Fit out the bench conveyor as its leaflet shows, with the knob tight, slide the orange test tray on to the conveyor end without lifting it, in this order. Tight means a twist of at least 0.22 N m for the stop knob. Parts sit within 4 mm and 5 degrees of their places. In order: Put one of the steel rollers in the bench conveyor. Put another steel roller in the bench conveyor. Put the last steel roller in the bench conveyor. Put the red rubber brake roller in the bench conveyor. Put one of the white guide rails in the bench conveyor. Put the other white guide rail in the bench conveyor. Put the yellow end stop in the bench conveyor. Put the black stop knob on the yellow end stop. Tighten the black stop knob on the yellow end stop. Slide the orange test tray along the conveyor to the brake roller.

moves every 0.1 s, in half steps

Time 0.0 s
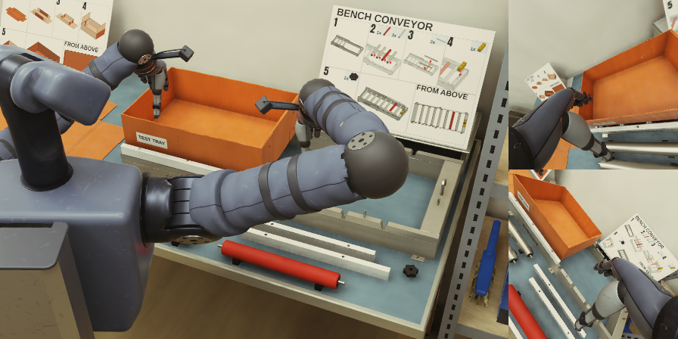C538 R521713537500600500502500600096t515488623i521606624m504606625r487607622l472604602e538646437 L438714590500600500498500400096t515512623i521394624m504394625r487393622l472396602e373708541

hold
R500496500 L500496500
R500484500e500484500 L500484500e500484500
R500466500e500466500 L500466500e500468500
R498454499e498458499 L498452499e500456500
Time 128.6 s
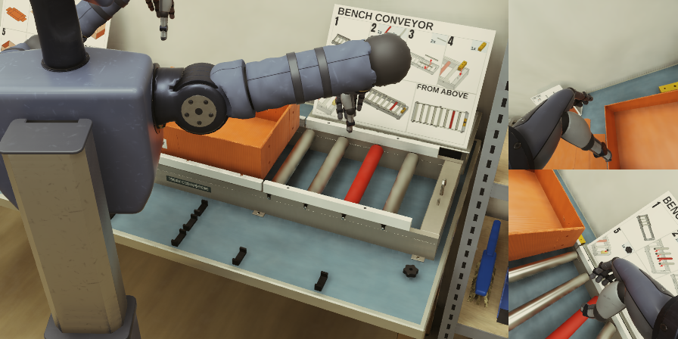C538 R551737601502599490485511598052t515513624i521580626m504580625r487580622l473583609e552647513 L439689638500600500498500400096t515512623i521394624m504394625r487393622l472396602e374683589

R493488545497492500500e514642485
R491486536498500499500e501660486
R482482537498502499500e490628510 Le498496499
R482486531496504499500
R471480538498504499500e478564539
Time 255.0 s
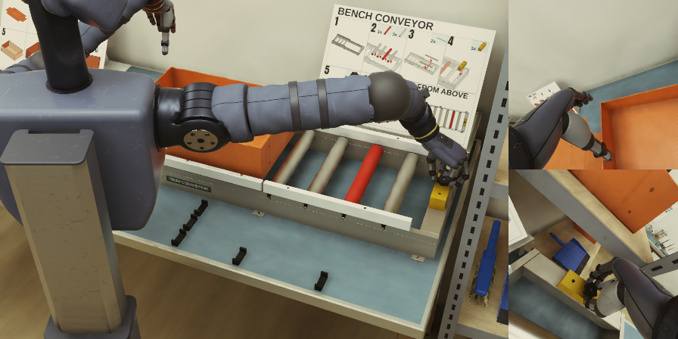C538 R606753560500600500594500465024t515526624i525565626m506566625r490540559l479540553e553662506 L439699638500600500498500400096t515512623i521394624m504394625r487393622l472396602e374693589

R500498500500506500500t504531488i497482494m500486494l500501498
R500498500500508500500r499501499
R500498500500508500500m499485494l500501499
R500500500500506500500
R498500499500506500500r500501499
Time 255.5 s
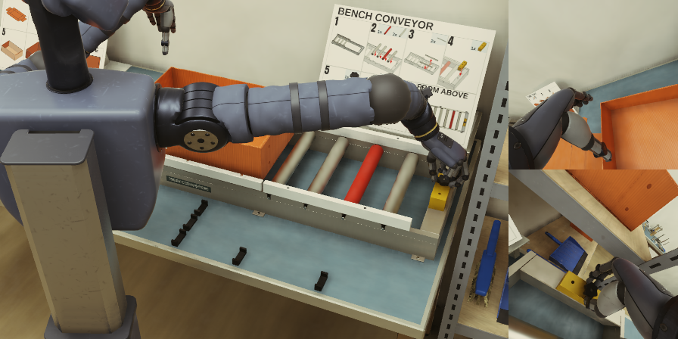C538 R606753560500600500591500459024t513526624i525565626m506566625r490542557l478542551e553663507 L439699638500600500498500400096t515512623i521394624m504394625r487393622l472396602e374693589

R498498499500506500500t506534487i496482493m500484493
R498498499500506500500t507537484i495479492m500482492r500501499
R498498499500508500500t509541481i495477491m499480491
R498498499500508500500t509543479i495476490m498479490
R498498499500506500500i496476490
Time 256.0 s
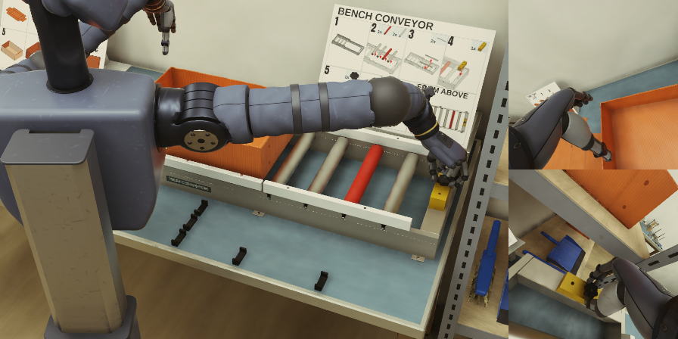C538 R606753560500600500589500454024t512526624i524565626m506566625r490543556l478542551e554665507 L439699638500600500498500400096t515512623i521394624m504394625r487393622l472396602e374693589

R497500498500506500500
R497498498500508500500
hold
R497500498499504502500t512542479
R498498496500504500500
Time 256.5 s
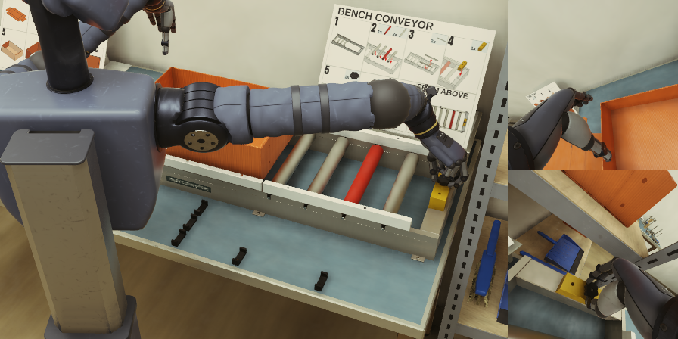C538 R606753560500600500587500450023t511527624i525564625m505566625r490543556l478542551e554666508 L439699638500600500498500400096t515512623i521394624m504394625r487393622l472396602e374693589

R498498496500504500500
R498498496500504500500
hold
R498498496500504500500t513542479i495476490
hold
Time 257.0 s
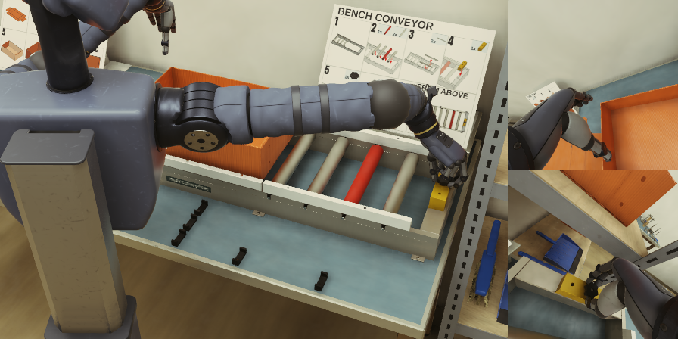C538 R606753560500600500586500448023t511527624i525565625m505566625r490543556l478542551e554667508 L439699638500600500498500400096t515512623i521394624m504394625r487393622l472396602e374693589

R497498498499504502500
hold
R498498496500504500500t514543479i496475490
R498498499500500500500
hold
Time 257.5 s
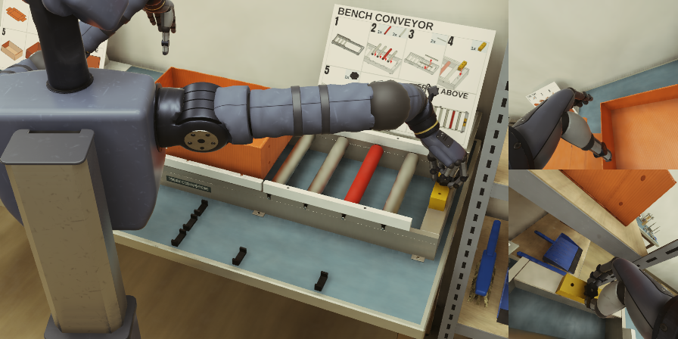C538 R606753560500600500585500448024t512527624i523565626m505566625r490543556l478542551e554667508 L439699638500600500498500400096t515512623i521394624m504394625r487393622l472396602e374693589

hold
hold
hold
Rt512538484i498478492m501482492
Rt505517495i499490497m500492497
Rt500499500i499501500m499500500
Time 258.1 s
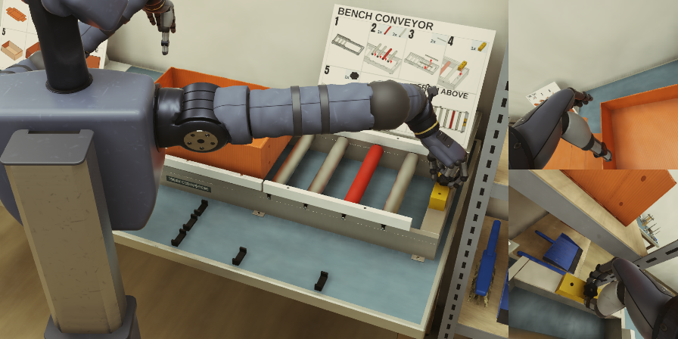C538 R606753560500600500586500448025t513526624i525566626m505566625r490543556l478542551e554667508 L439699638500600500498500400096t515512623i521394624m504394625r487393622l472396602e374693589

Rt499498500i499502500m499502500
Rt500498500i499503500m500503500
Rt501497500i499504500m500504500
Rt502491500i499510500m500510500r500500503l500499503
Rt502489500i500514499m501511500r500499504
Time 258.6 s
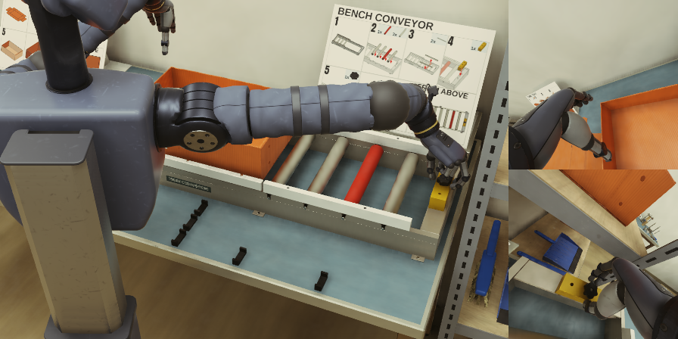C538 R606753560500600500585500448041t513518624i523575626m505575625r490542557l478541552e554667508 L439699638500600500498500400096t515512623i521394624m504394625r487393622l472396602e374693589

Rt502492500i500509499r500498507l501498506
Ri501503500l500499503
Rr500500504l500500503
Rr500500502l500500502
Rr500500502
Rt500501500
Rr500500502l500500501
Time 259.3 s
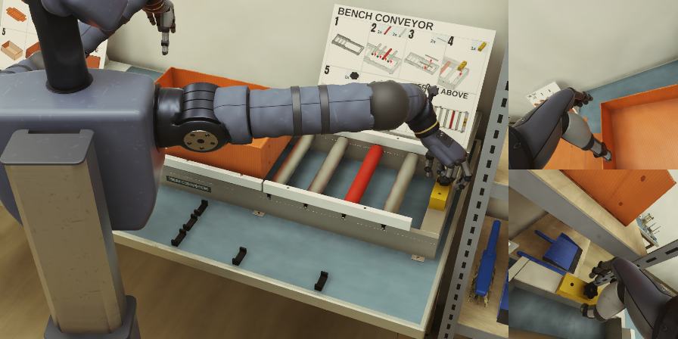C538 R606753560500600500585500448052t515513624i524580626m506581625r490541565l478540558e554667508 L439699638500600500498500400096t515512623i521394624m504394625r487393622l472396602e374693589

Rm501500500
R498492499l501499501
R498482499
R497466500
R495452504
R476448512500498500500
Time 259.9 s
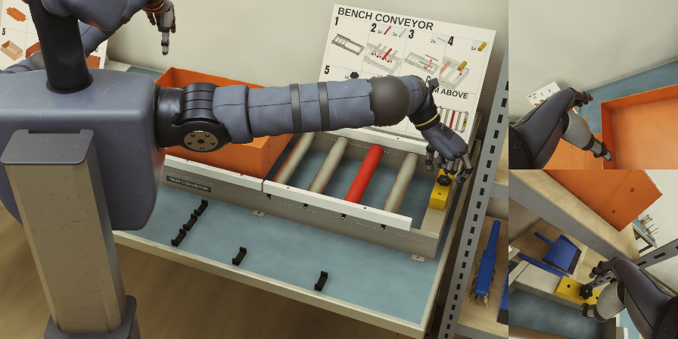C538 R605746560500600500585500448052t515513624i524580626m507581625r490541566l479539560e553663507 L439699638500600500498500400096t515512623i521394624m504394625r487393622l472396602e374693589

R452452521
R430462530500496500500
R419470534500494500500
R417472537500494500500
R417474537499494502500
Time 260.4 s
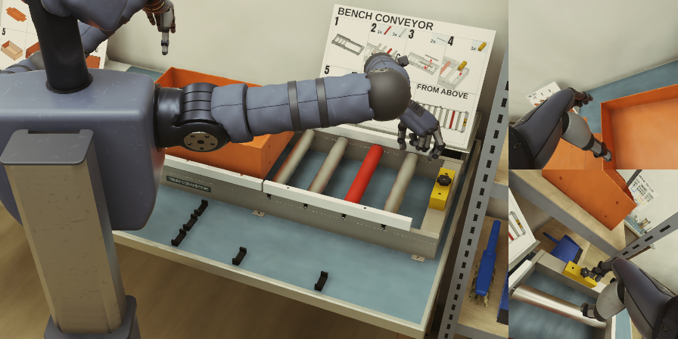C538 R587736568501600500587499451052t515513624i524580626m507581625r490541566l479539559e553660505 L439699638500600500498500400096t515512623i521394624m504394625r487393622l472396602e374693589

R417476537499494502500
R417476537500494500500
R417476537502496501500
R418478536500496503500
R437486527499496502500
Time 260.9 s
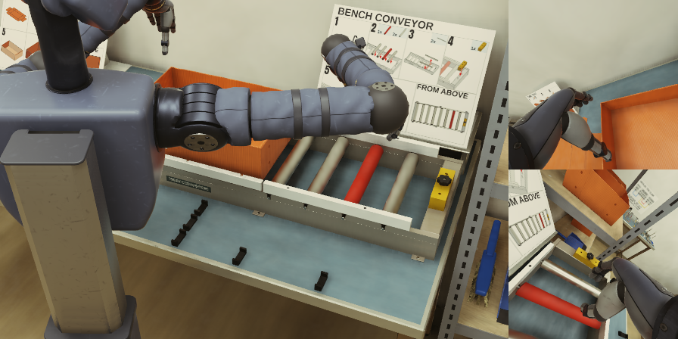C538 R564729578500600500590500455052t515513624i524580626m507581625r490541566l479539559e554672511 L439699638500600500498500400096t515512623i521394624m504394625r487393622l472396602e374693589

R461496518
R474502511
R477500510e498510516
R476500512e500498517
R476500512e500492517
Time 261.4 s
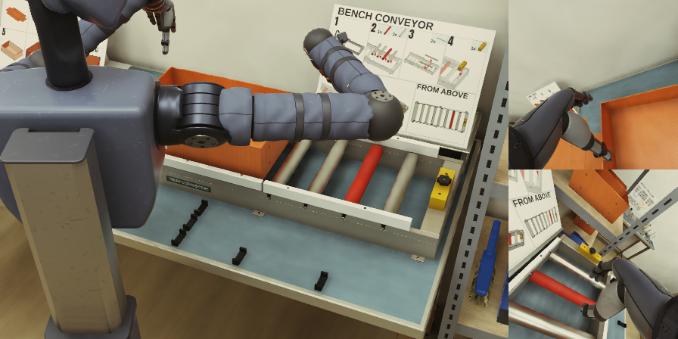C538 R556728582500600500590500456052t515513624i524580626m507581625r490541566l479539559e553678516 L439699638500600500498500400096t515512623i521394624m504394625r487393622l472396602e374693589

R474500511500498500500e500492517
R474498511e500486517
R473500512e499484522 Le503506502
R469500514
R462490517e496480529
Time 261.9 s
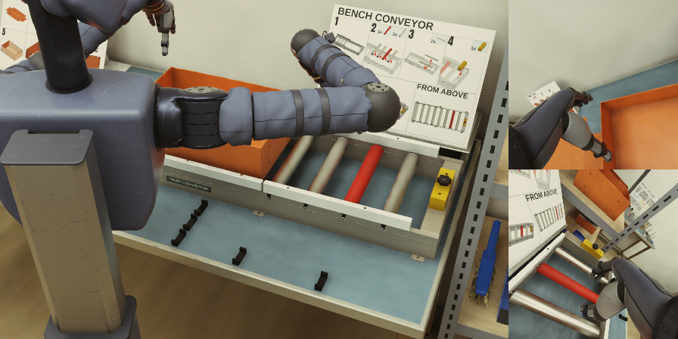C538 R549729586500600500590500457052t515513624i524580626m507581625r490541566l479539559e553676522 L439700638500600500498500400096t515512623i521394624m504394625r487393622l472396602e374694589

R462492517e496474529
R458502516500498500500e492480534 Le502504501
R438498526e487480550
R421490535e480472570
R417496537499498502500e473468575 Le502502501
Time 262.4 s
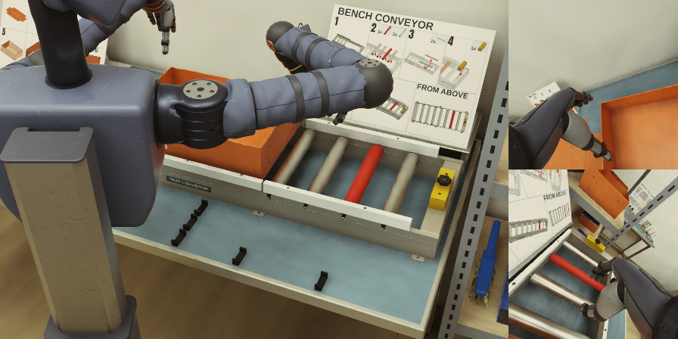C538 R534727592501600501591500458052t515513624i524580626m507581625r490541566l479539559e550670535 L440699638500600500498500400096t515512623i521394624m504394625r487393622l472396602e374692589

R422502531
R433496529e470476560
R441502525500498500500e468464556
R453508519e469472547
R461512516
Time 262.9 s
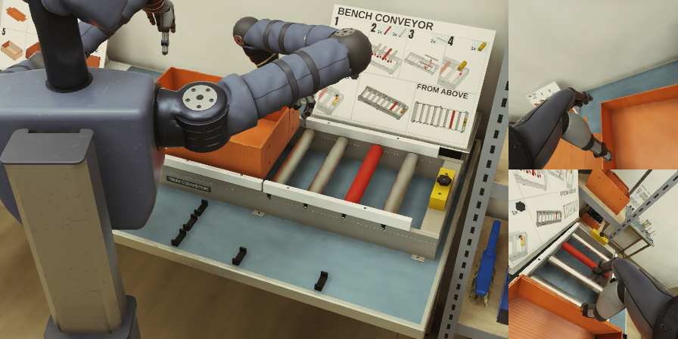C538 R516728600501600500591499459052t515513624i524580626m507581625r490541566l479539559e541662551 L439699638500600500498500400096t515512623i521394624m504394625r487393622l472396602e374693589

R472518514
R480520510
R488514506
R493508502
hold
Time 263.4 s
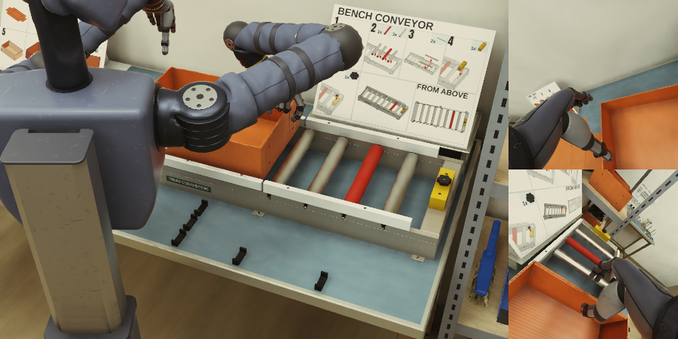C538 R511732602500600500591500459052t515513624i524580626m507581625r490541566l479539559e538663556 L439699638500600500498500400096t515512623i521394624m504394625r487393622l472396602e374693589

hold
R497502500t500502500i500498500m500498500
R496506502t500510500i500495500m500490500
R493510502i500495500m500490500
R493514502t500504500i500494500m500495500
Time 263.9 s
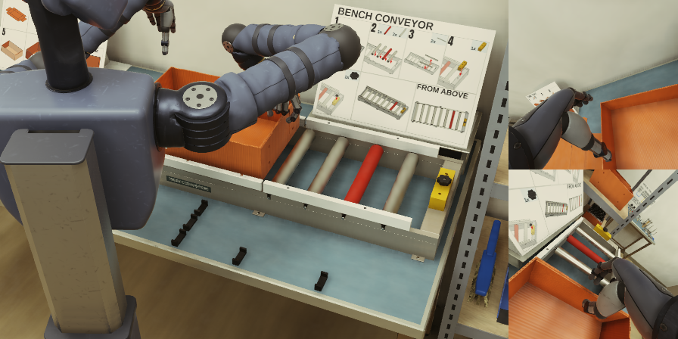C538 R510734603500600500591500459037t515522624i524576626m507572625r490541566l479539559e537664557 L439699638500600500498500400096t515512623i521394624m504394625r487393622l472396602e374694589

R494518501t500503500i500494500m500497500
R497522500t500503499i500497499m500497499r500500499
R497524500t501517496i499492498m499491497r500500497l500501498
R497524500t500502500i500497500m500498500r500500499l500501500
R498522499t501510498i499493499m500495499r500500499l500500499
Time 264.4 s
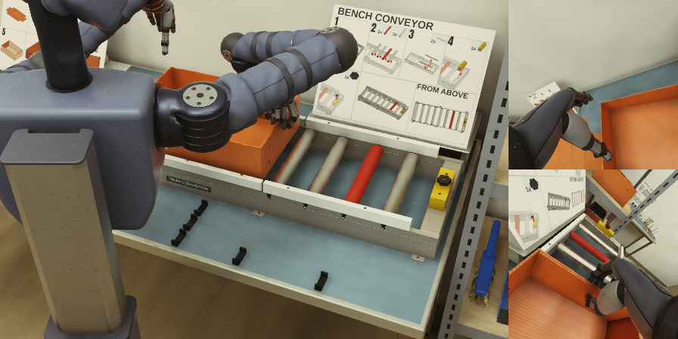C538 R509741603500600500591500459021t515530623i524567625m506566624r490541565l479540559e536666559 L439699638500600500498500400096t515512623i521394624m504394625r487393622l472396602e374693589

R500518500t500492502i500503501m500505502r500500502l500500501
R500512500
R500508500r500500501l500500501
hold
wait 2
Rt500505500i500495500m500494500
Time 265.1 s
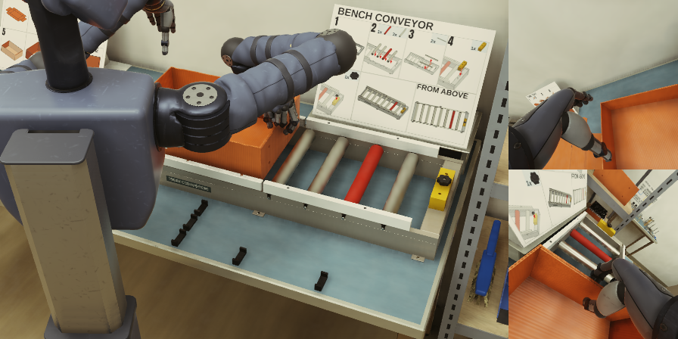C538 R509743603500600500591500459031t515524624i523570625m506570626r490540566l479539559e536668559 L439699638500600500498500400096t515512623i521394624m504394625r487393622l472396602e374693589

R501498498
R504500498i500494500m500494500
R505500496i500499500m500499500
R509500494t500509498i500495499m500495498r500500499l500500499
R511500496t500502500i500498500m500499500r500499500l500499500e506492492
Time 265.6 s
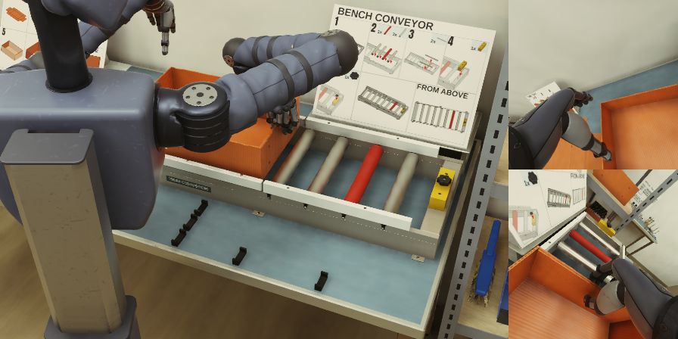C538 R510743602500600500591500459018t515530624i523564625m506563625r490540566l479539559e537668558 L439699638500600500498500400096t515512623i521394624m504394625r487393622l472396602e374693589

R511500496t500506499i500495499m500495499r500500499l500500499
R509500494t501515495i499492497m500492497r500500497l500500498
R509500494t500498501i500501500m500502500r500500501l500500501
R511498496t499494502r500500501
R511498496t499493502i501505502r500500502
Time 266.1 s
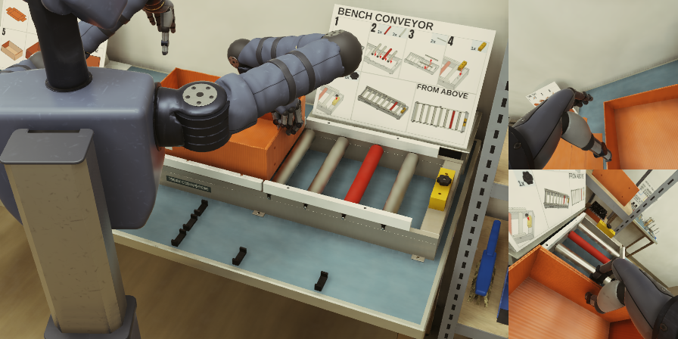C538 R513743601500600500591500459013t515533624i523561625m506562625r490540566l479539559e539667556 L439699638500600500498500400096t515512623i521394624m504394625r487393622l472396602e374693589

R509500494t500497501i500502501
R509500494
R511500496t500501499
R511500496
R511500496t500502499
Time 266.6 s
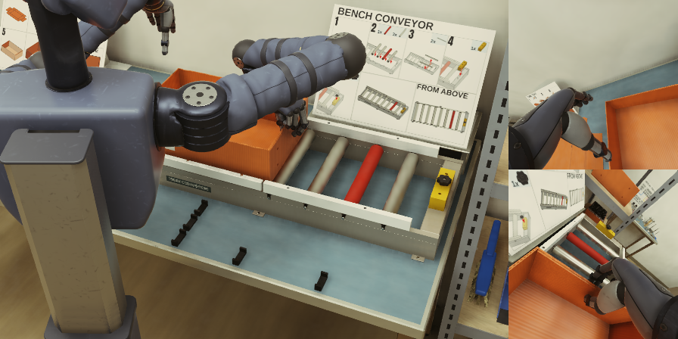C538 R516743600500600500591500459018t515530624i523563626m506563625r490540566l478539560e540667554 L439699638500600500498500400096t515512623i521394624m504394625r487393622l472396602e374693589

R511500496t500501500
R509500494
R509500494
R509500494
R509500494
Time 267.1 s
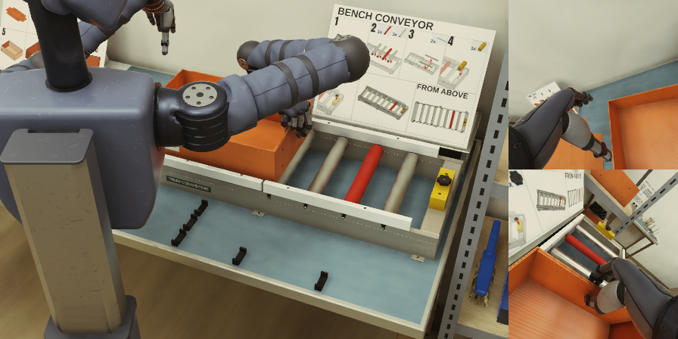C538 R519743599500600500591500459017t515531624i523563626m506563625r490540566l478539560e542667551 L439699638500600500498500400096t515512623i521394624m504394625r487393622l472396602e374693589

R511500496
R511500496
R509498494
R509498494
R511500496
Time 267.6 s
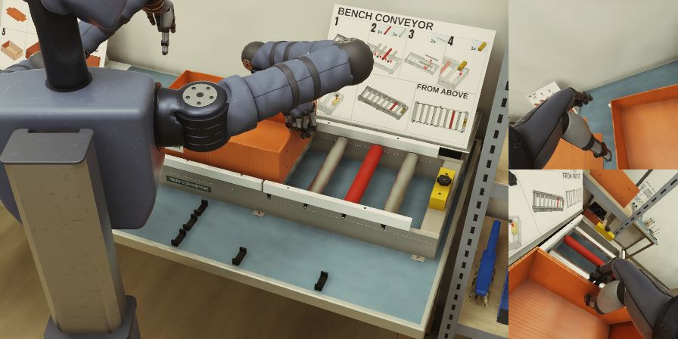C538 R522743597500600500591500459017t515531624i523563626m506563625r490540566l478539560e543668549 L439699638500600500498500400096t515512623i521394624m504394625r487393622l472396602e374693589

R511500496
R509500494
R509500494
R511500496
R511500496
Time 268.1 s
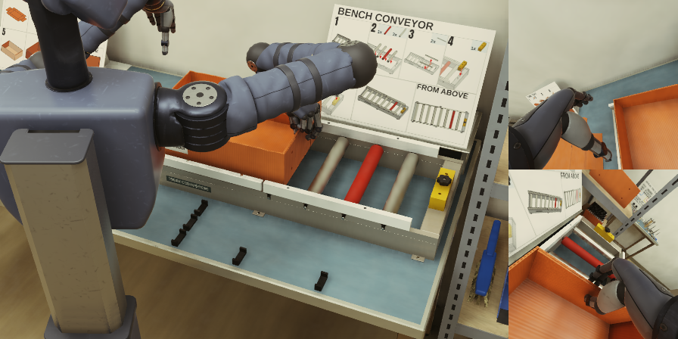C538 R525743596500600500591500459017t515531624i523563626m506563625r490540566l478539560e545668546 L439699638500600500498500400096t515512623i521394624m504394625r487393622l472396602e374693589

R509500494
R509500494
R511500496
R511500496
R509500494
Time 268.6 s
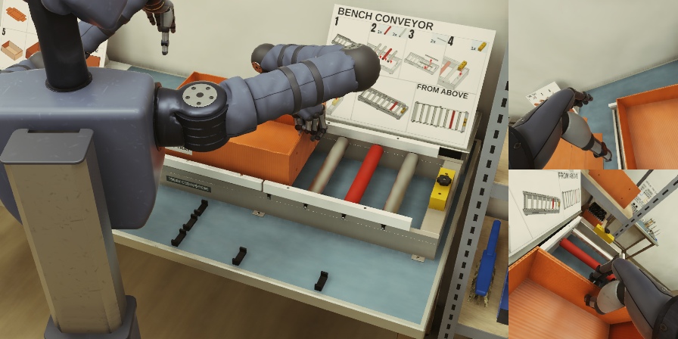C538 R527743595500600500591500459017t515531624i523563626m506563625r490540566l478539560e546668544 L439699638500600500498500400096t515512623i521394624m504394625r487393622l472396602e374693589

R509500494
R511498496
R511498496
R511500496
R509500494
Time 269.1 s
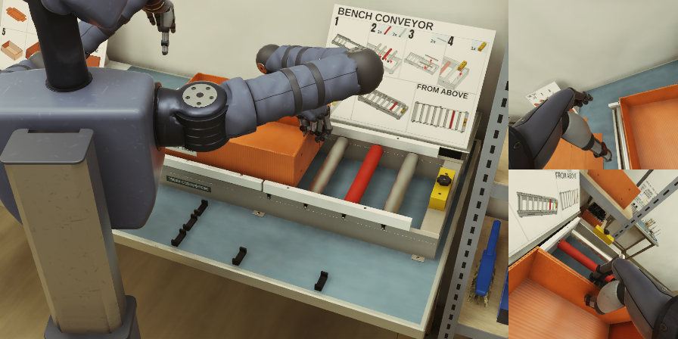C538 R530743593500600500591500459017t515531624i523563626m506563625r490540566l478539560e547669541 L439699638500600500498500400096t515512623i521394624m504394625r487393622l472396602e374693589

R509500494
R511500496
R511500496
R511500496
R511498496
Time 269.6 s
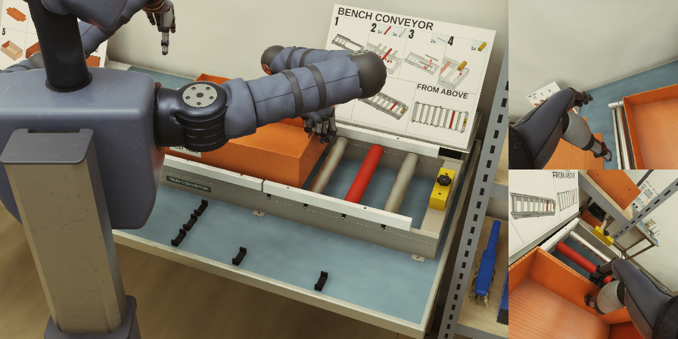C538 R533743592500600500591500459017t515531624i523563626m506563625r490540566l478539560e548669538 L439699638500600500498500400096t515512623i521394624m504394625r487393622l472396602e374693589

R511498496
R509500494
R509500494
R509500494
R509500494
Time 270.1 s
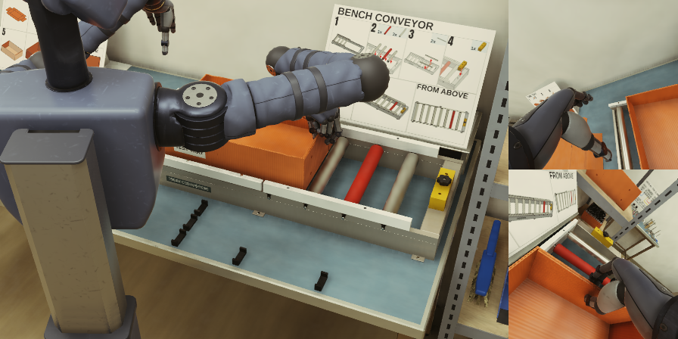C538 R536743591500600500591500459017t515531624i523563626m506563625r490540566l478539560e549669536 L439699638500600500498500400096t515512623i521394624m504394625r487393622l472396602e374693589

R509500494
R511500496
R511498496
R511498496
R511500496
